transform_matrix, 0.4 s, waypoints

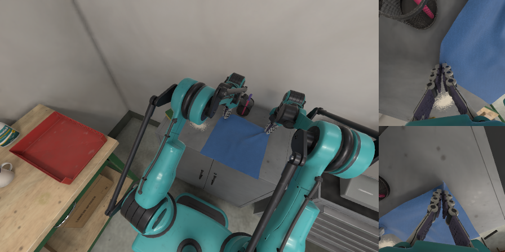R 649 -167 48, -1 1 -100, -71 -71 0, 3. L 649 81 48, -1 0 -100, -71 -70 1, 4. Camera 41 29 816, 49 23 -84, 43 -90 0
right matrix: 0.706 -0.709 -0.006 0.649 -0.708 -0.706 0.009 -0.167 -0.011 -0.002 -1.000 0.048; gripper: 0.003
left matrix: 0.703 -0.711 -0.010 0.649 -0.711 -0.703 -0.004 0.081 -0.004 0.010 -1.000 0.048; gripper: 0.004

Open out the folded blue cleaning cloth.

right matrix: 0.706 -0.709 -0.003 0.678 -0.709 -0.706 0.001 -0.172 -0.003 0.001 -1.000 0.031; gripper: 0.022
left matrix: 0.707 -0.707 -0.001 0.678 -0.707 -0.707 0.000 0.086 -0.001 0.001 -1.000 0.032; gripper: 0.025
